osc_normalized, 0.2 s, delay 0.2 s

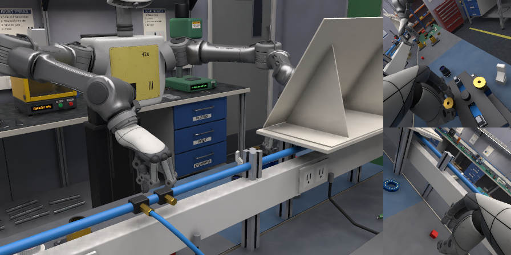R 793 -354 143, 0 0 -100, 95 32 0, 32, tips 15 26 134, 26 75 136, 7 75 136, -11 43 71. L 715 148 85, 1 1 -100, -1 100 1, 16, tips 16 -34 134, 26 -67 135, 6 -66 135, -11 -47 60. Camera 1452 -761 501, -76 59 -27, 62 79 -2

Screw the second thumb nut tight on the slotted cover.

[-0.003, 0.002, 0.003, 0.000, 0.000, 0.001, 0.37, 0.000, 0.000, 0.000, 0.000, 0.000, 0.000, 0.000, 0.000, 0.000, 0.000, 0.000, 0.000, -0.003, 0.003, 0.000, -0.004, 0.006, -0.007, 0.97, -0.001, -0.003, -0.006, 0.000, 0.000, 0.000, 0.000, 0.000, 0.000, 0.000, 0.000, 0.000]
